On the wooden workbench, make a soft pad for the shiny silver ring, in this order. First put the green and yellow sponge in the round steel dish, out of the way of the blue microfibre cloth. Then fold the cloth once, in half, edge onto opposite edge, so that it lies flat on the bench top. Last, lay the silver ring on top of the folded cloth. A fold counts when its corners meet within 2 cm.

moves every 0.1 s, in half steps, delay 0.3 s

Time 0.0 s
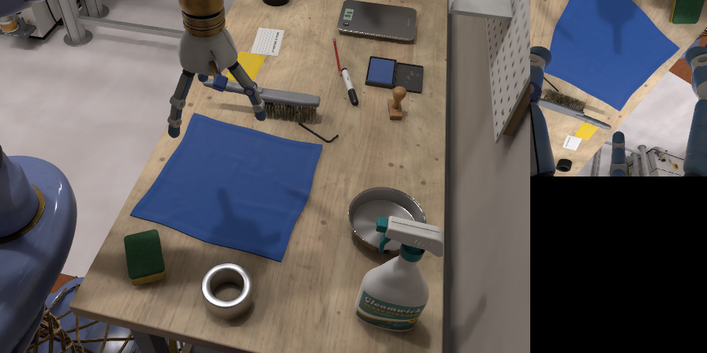C549 R477636407500600500403500523142t500418647i571541647m429541647e398585396

hold
R492508491500508500500t500506500i495497500m505497500
R478520477500518500500t500512500i490494500m510494500
R465532462500528500500t500511500i490495500m510495500
R454542450500538500500t500509499i491495499m509495499
R449548443500544500500t500506500i497498500m503498500
R447550440500546500500t500505500i497498500m503498500
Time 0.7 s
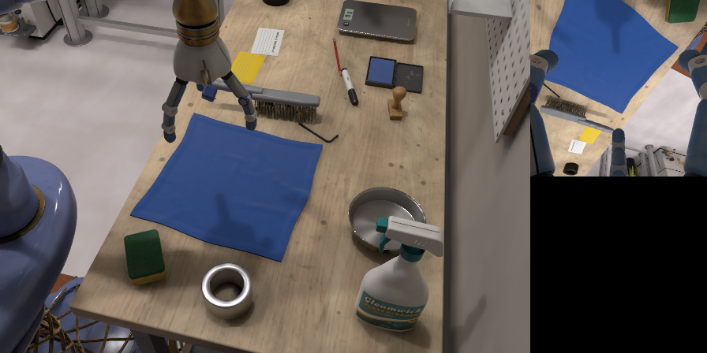C549 R474639403500600500405500532130t500427647i563536647m437536647e395584396

R444550440498546501500t500498501i494496501m506496501
R444552440498546501500t500511502i476486500m524486500
R448556442500548500500t500501500i499500500m501500500
R450564445500548500500t500509500i493496500m507496500
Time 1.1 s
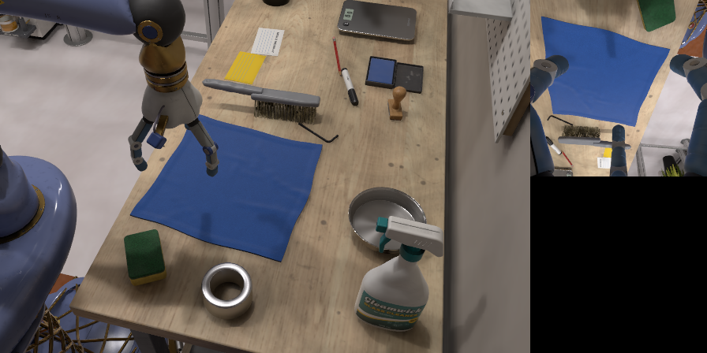C549 R463650391501600500421500562115t500435647i557533647m443533647e383580397

R457572453498546501500t500496499i511506499m489506499
R463578460498546501500t500497499
R471576469498540501500
R479570478498528501500m497502499
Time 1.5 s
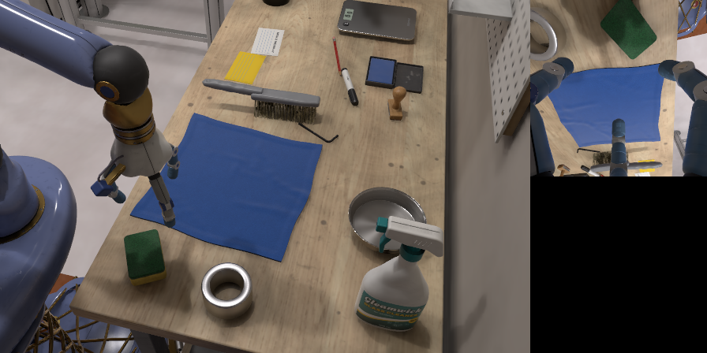C549 R453662380501600501445500584098t500440648i547527648m452527648e376579399

R486558486500516500500
R489544491
R494526492
hold
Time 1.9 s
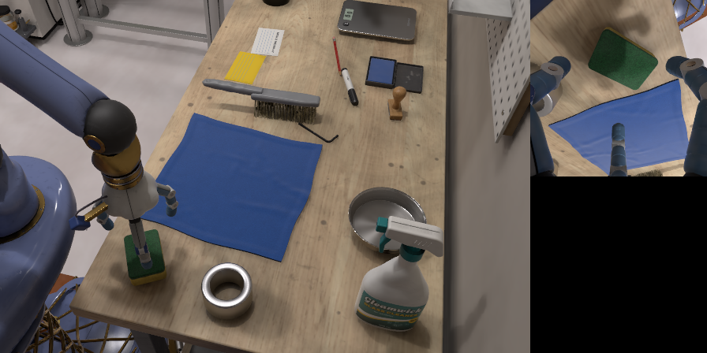C549 R446678373500600500472500596110t500437647i554531647m446531647e378579397

R500500500
hold
hold
R499508498
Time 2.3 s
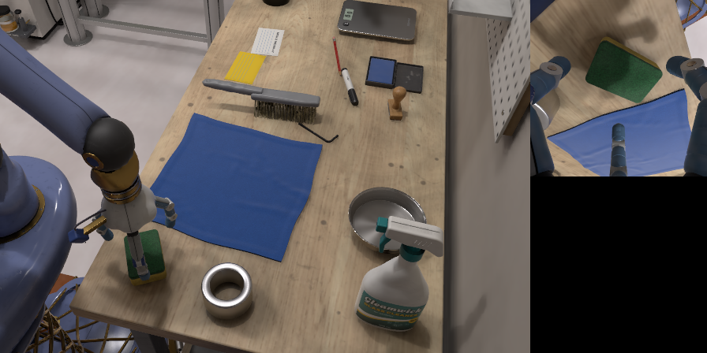C549 R445685371500600501474499597110t500437647i555531647m445531646e380580395

R495522494500496500500
R494536492500494500500
R493546495500494500500
R495544497
R499534498499498498500
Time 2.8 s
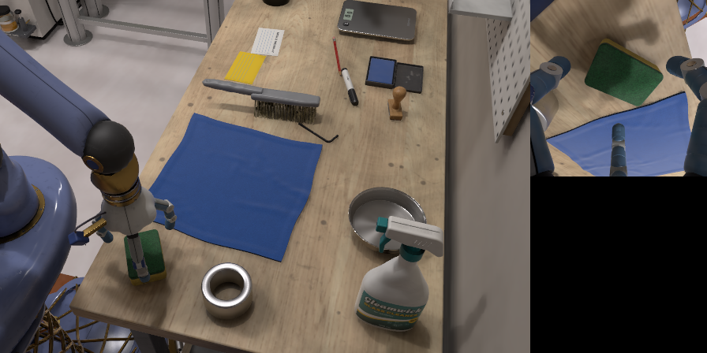C549 R444686371500600500474500596110t500437647i555531647m445531646e381580395

R500520500
hold
hold
Rt500502500m501500500
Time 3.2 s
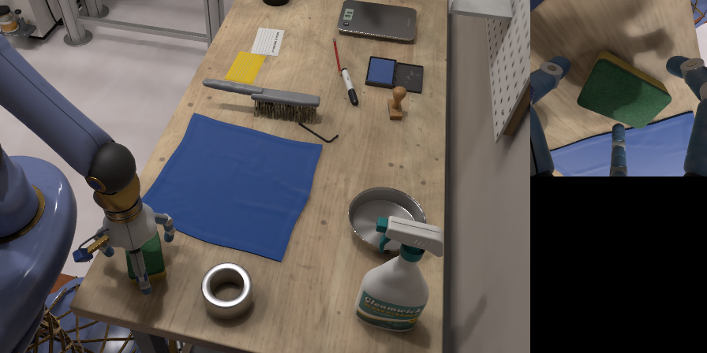C549 R443696370500600500470500595110t500437647i555531647m445531646e385581392

Rt500508500i495497500m506497500
Rt500513500i490495500m511494500
Rt500510500i490495500m511494500
Rt500506500i490494500m511494500
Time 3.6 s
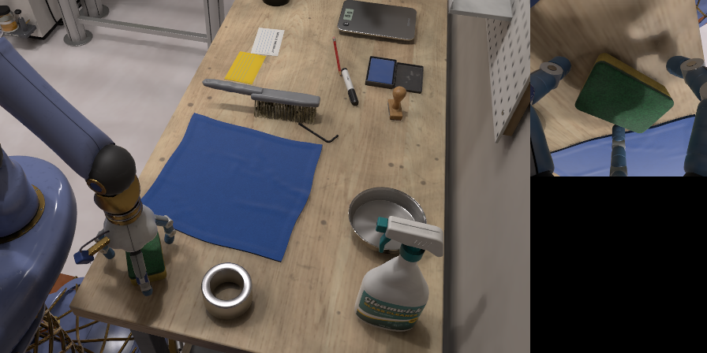C549 R443697370500600500470500595109t500438647i555531647m446531646e386581392

Rt500503500i490494500m510494500
Rt500503500i491495500m504497500
Rt500506500i496498500m504497500
Ri496498500m503498500
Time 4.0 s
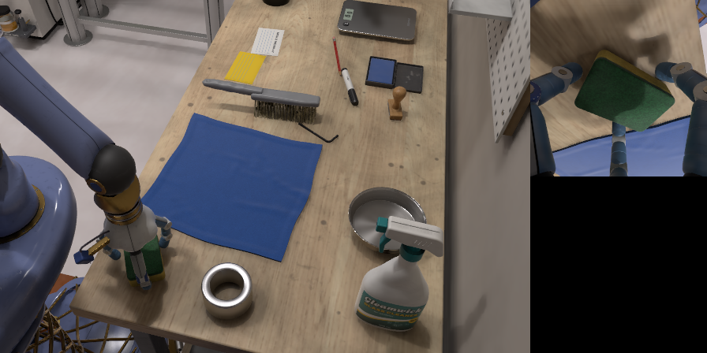C549 R443697370500600500470500595085t500449647i544526647m457525646e386581392

Rt500505500
Rt500505500
Rt500503499i496498499m504498499
Rt500504499i494497499m506497499
hold
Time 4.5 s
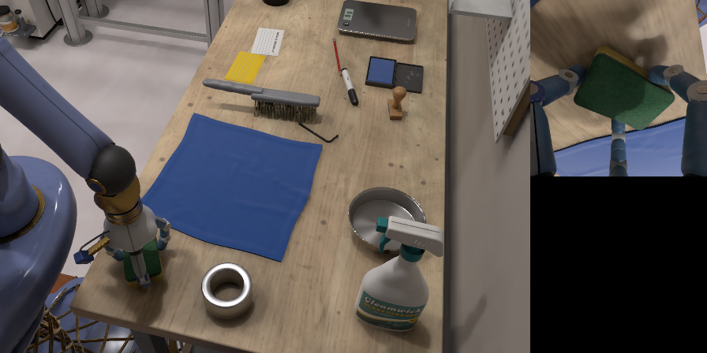C549 R443697370500600500470500595073t500454647i538522647m462521647e386581392

Ri495497499
Rt500504500
R500494500
R500484500i495497499m505498499
R503472500t500504499
R507462502
R510460502
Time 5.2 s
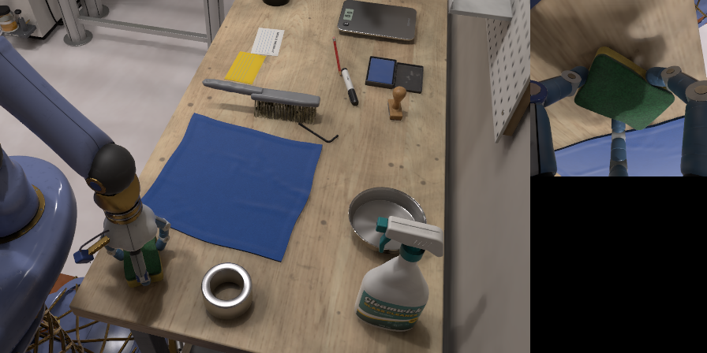C549 R443696370500600500470500595067t500457647i535520646m465520646e385581392

R511464501m505497500
R510476502
R504488502
hold
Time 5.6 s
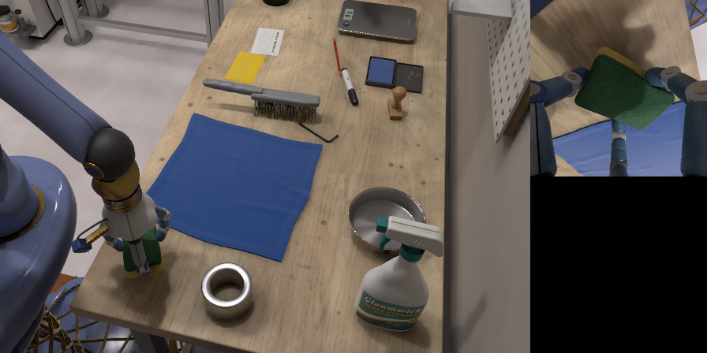C549 R445688370500600500470500595065t500459646i535520646m465520646e382580394

Ri495497499
hold
R515496503
R538486507500502500500
R559478510503510497500
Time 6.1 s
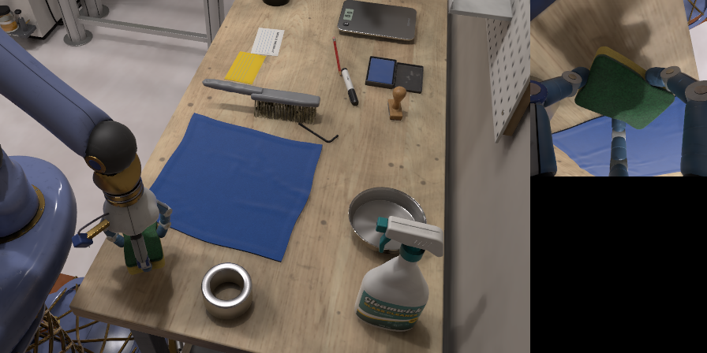C549 R446686370500600500470500595065t500459646i535520646m466520647e381580395

R574470513509518492500t500503500i496498500m503498499e530510480
R585468514511524488500
R591468514511526485500i497498500
R594472517510526484500t500502500
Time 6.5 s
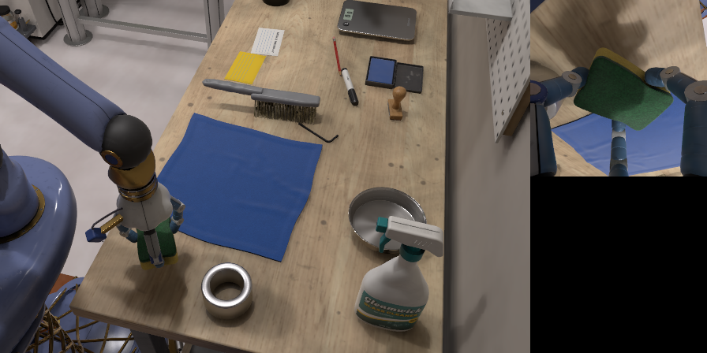C549 R451684371500600500472500596064t500458646i534520646m466520647e385581393

R595478519510528484500m502499500
R598482519510528484500
R599488521509528482500t500502500i497499500
R598492522507528481500
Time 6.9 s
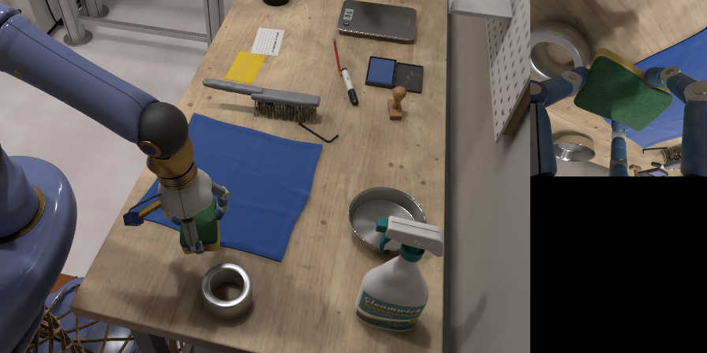C549 R473676375511599507491494599065t500458647i535520647m466520646e393584389

R596496523506528482500i498499499
R599500524504528480500i497498499
R599502524504528480500
R599500524503528479500t500504499i495497499m505497499
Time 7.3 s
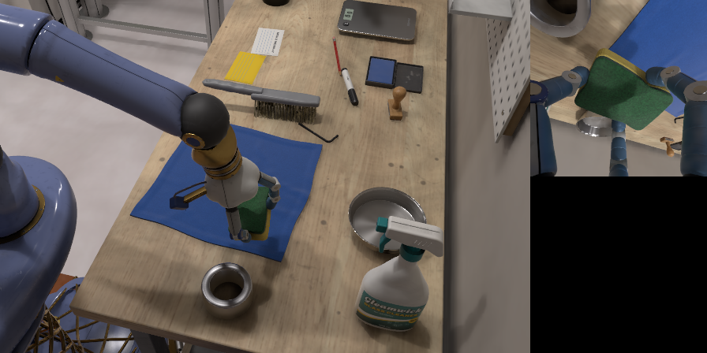C549 R495673379524596510512487598067t500458647i535521647m465520647e404589388

R599500524502528480500i494496499
R599504524502528480500t500505499
R598506522500528479500t500504499i495497499
R591508517499522483500t500503499i496498499m504498499
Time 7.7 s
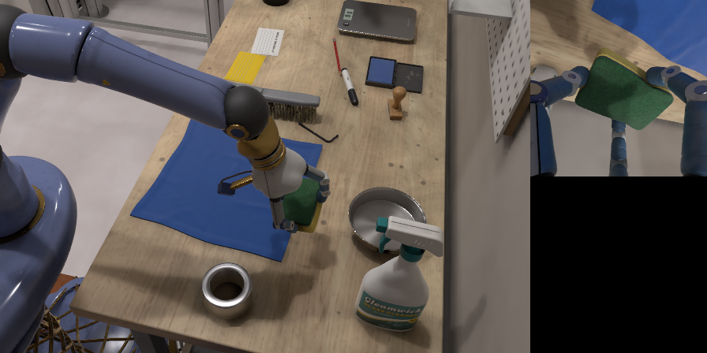C549 R514673384536593507528482594067t500457647i536521647m465520647e415595390

R581512512498512488500m503498499
R566514504t500502500i497499499
R550514500t500502500
R530510498
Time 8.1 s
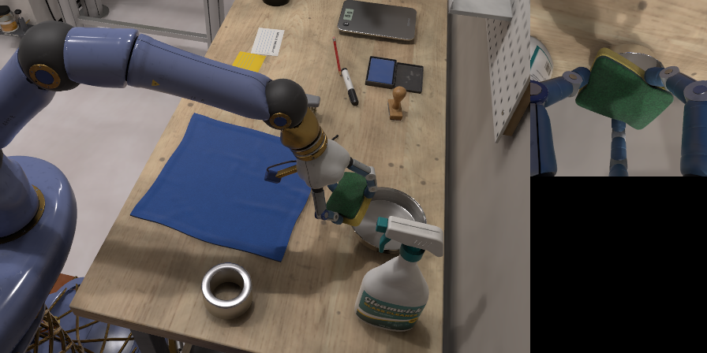C549 R538674389549587498545476586064t500459646i534520647m466520647e428606396

Rt500504499i495497499m505497499
hold
hold
R503500500
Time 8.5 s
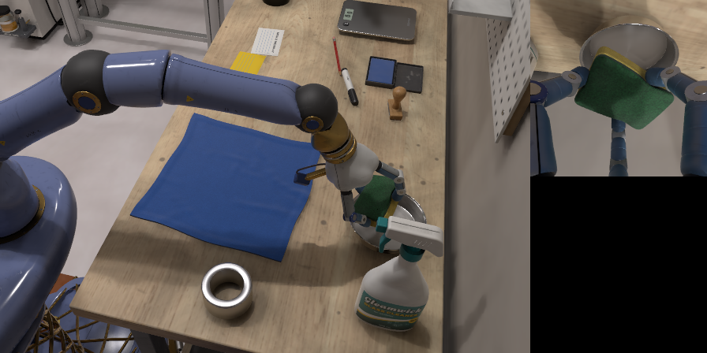C549 R549677389551586497546476585065t500458647i535520646m465520647e437617397

R510506505t500503500
R516516510m504498499
R524528513i496498500
R527536514500500497500t500502500i497498500m503499500
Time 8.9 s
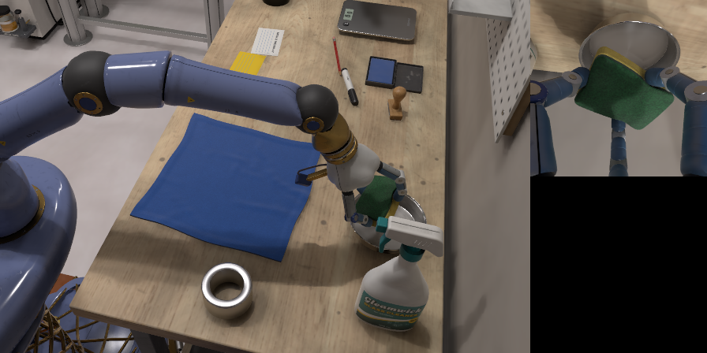C549 R550677389552586497546475585064t500459646i534520646m466519646e437617397

R522542510m502499500
R512540505i497498500
R507532502502500499500t500502500
R506522500i497498499
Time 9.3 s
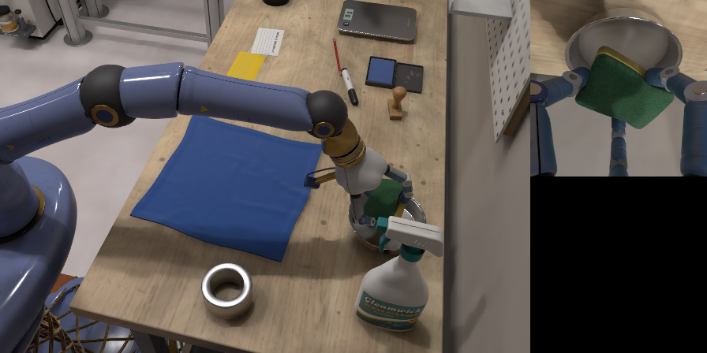C549 R554681391552586497546475585064t500459647i534520647m466519646e441625398

R502512499m502499500
Ri498499499
hold
Ri497498499m503498499
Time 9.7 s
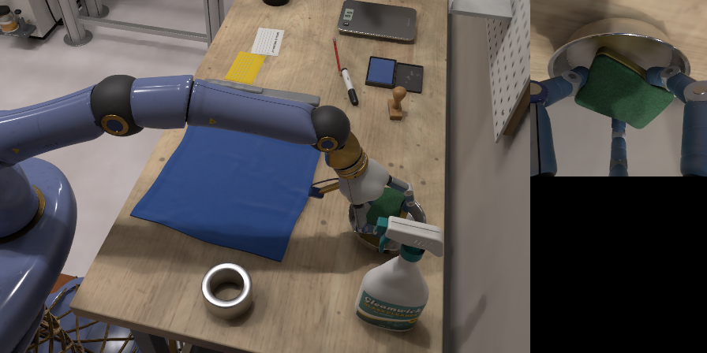C549 R557690392553585498546474585066t500458647i535520647m465520647e443629398

Rm504498499
Rt500500499i499499500m501499500
Rt500496500i504502500m496502500
Rt500494500i507504500m493504500
Rt500494500i506504500m494504499
Ri505503500
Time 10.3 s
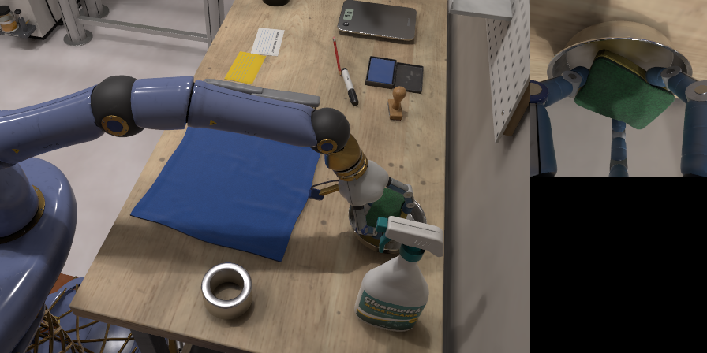C549 R557690392553585498546474585067t500458647i535520647m465521647e443629398

Rt500498500i503501500m498501500
Ri503501500
R500498503
R498488501t500501500
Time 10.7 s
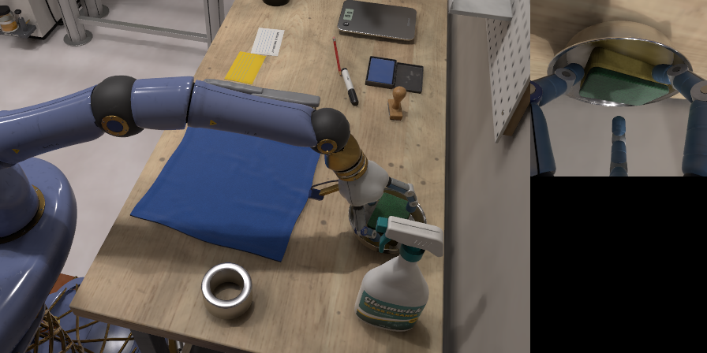C549 R557690392553585498546474585081t500451647i541524647m458524647e443629398

R498476501i503501500
R497464500i501500500
R492454499i499500500
R484444500
R477442501
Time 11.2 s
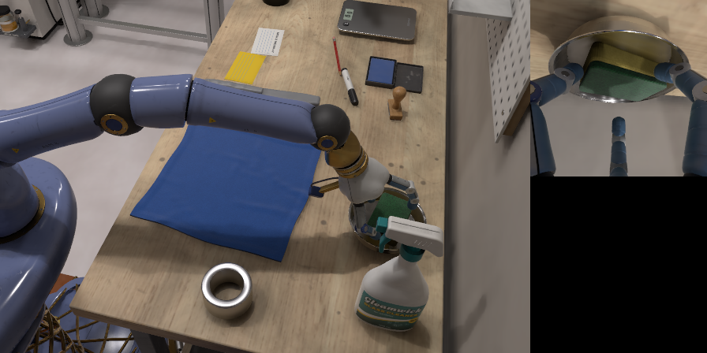C549 R557689392553585498546474585084t500450647i543525647m457525647e443628398

R470452502
R470464502
R482480500
R494494500
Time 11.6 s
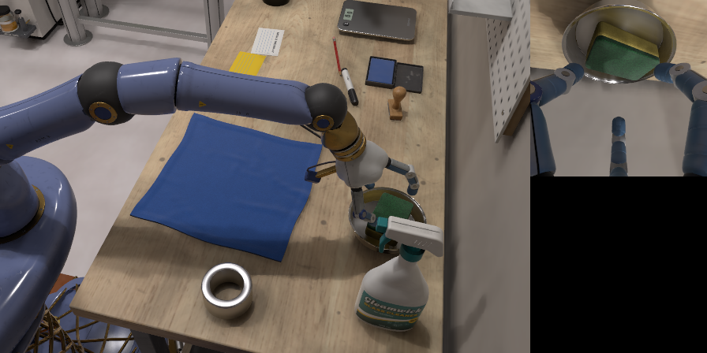C549 R555678392553585498545474585084t500451647i543525647m457525647e439621398

R500500500
hold
R496500501500502500500t500503500i498498500m502499500
R474500504500510503500t500508500i493496500m507496500
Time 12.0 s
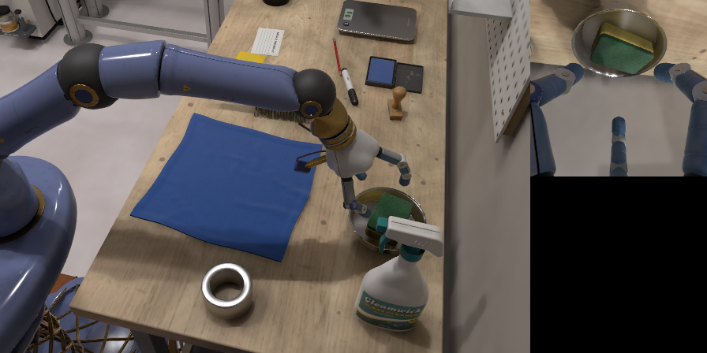C549 R550672392553585498545474585084t500451647i543525647m457525647e435615398

R450500506499518508500t500512500i490494500m510494500
R427498510502526512500t500512500i490494500m510494500
R413500511502532514500t500504499i496497499m504497499
R403500512503534516500t500515496i482489494m519489494
